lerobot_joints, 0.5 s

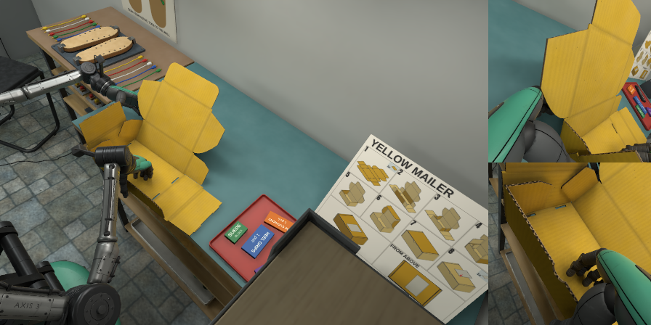R joints 40 29 -46 108 41 -83 17, 458 -52 24, -17 -8 -98, 80 56 -18, 70, tips 15 6 125, 21 86 125, 4 97 123, -12 85 122, -27 86 110. L joints 48 27 -27 55 101 -69 12, 599 134 77, -33 -89 -31, -93 25 27, 93, tips 15 7 124, 21 -99 126, 4 -104 125, -12 -104 122, -28 -103 103. Torso joints 272. Base. Camera 254 -634 826, 50 40 -76, 71 -70 10
{"right_j1.pos": 40.3, "right_j2.pos": 29.5, "right_j3.pos": -46.0, "right_j4.pos": 108.2, "right_j5.pos": 40.8, "right_j6.pos": -83.3, "right_j7.pos": 17.3, "right_grip.pos": 73, "right_thumb_x.pos": 15.5, "right_thumb_y.pos": 6.3, "right_thumb_z.pos": 124.6, "right_index_x.pos": 20.8, "right_index_y.pos": 86.3, "right_index_z.pos": 125.5, "right_middle_x.pos": 3.7, "right_middle_y.pos": 97.2, "right_middle_z.pos": 122.8, "right_ring_x.pos": -12.3, "right_ring_y.pos": 85.3, "right_ring_z.pos": 121.7, "right_little_x.pos": -27.3, "right_little_y.pos": 86.3, "right_little_z.pos": 109.5, "left_j1.pos": 48.4, "left_j2.pos": 27.4, "left_j3.pos": -27.2, "left_j4.pos": 55.1, "left_j5.pos": 101.5, "left_j6.pos": -69.5, "left_j7.pos": 11.7, "left_grip.pos": 97, "left_thumb_x.pos": 14.9, "left_thumb_y.pos": 7.1, "left_thumb_z.pos": 123.8, "left_index_x.pos": 20.8, "left_index_y.pos": -98.5, "left_index_z.pos": 126.4, "left_middle_x.pos": 3.8, "left_middle_y.pos": -103.8, "left_middle_z.pos": 125.2, "left_ring_x.pos": -12.4, "left_ring_y.pos": -104.2, "left_ring_z.pos": 121.9, "left_little_x.pos": -28.1, "left_little_y.pos": -102.6, "left_little_z.pos": 103.2, "t1.pos": 272.2, "forward.pos": 0.0, "left.pos": 0.0, "turn_left.pos": 0.0}

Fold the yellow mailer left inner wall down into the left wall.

{"right_j1.pos": 40.4, "right_j2.pos": 28.9, "right_j3.pos": -46.8, "right_j4.pos": 105.6, "right_j5.pos": 42.1, "right_j6.pos": -84.5, "right_j7.pos": 16.5, "right_grip.pos": 71, "right_thumb_x.pos": 15.2, "right_thumb_y.pos": 6.7, "right_thumb_z.pos": 124.7, "right_index_x.pos": 21.0, "right_index_y.pos": 87.0, "right_index_z.pos": 125.6, "right_middle_x.pos": 4.5, "right_middle_y.pos": 93.3, "right_middle_z.pos": 125.8, "right_ring_x.pos": -12.4, "right_ring_y.pos": 85.8, "right_ring_z.pos": 121.7, "right_little_x.pos": -27.3, "right_little_y.pos": 86.3, "right_little_z.pos": 109.5, "left_j1.pos": 31.0, "left_j2.pos": 29.9, "left_j3.pos": -21.8, "left_j4.pos": 75.5, "left_j5.pos": 108.3, "left_j6.pos": -56.2, "left_j7.pos": 24.2, "left_grip.pos": 69, "left_thumb_x.pos": 15.3, "left_thumb_y.pos": -15.9, "left_thumb_z.pos": 126.2, "left_index_x.pos": 20.6, "left_index_y.pos": -93.6, "left_index_z.pos": 127.7, "left_middle_x.pos": 4.1, "left_middle_y.pos": -97.5, "left_middle_z.pos": 125.7, "left_ring_x.pos": -12.4, "left_ring_y.pos": -98.7, "left_ring_z.pos": 121.8, "left_little_x.pos": -28.1, "left_little_y.pos": -99.7, "left_little_z.pos": 105.2, "t1.pos": 271.1, "forward.pos": 0.0, "left.pos": 0.0, "turn_left.pos": 0.0}
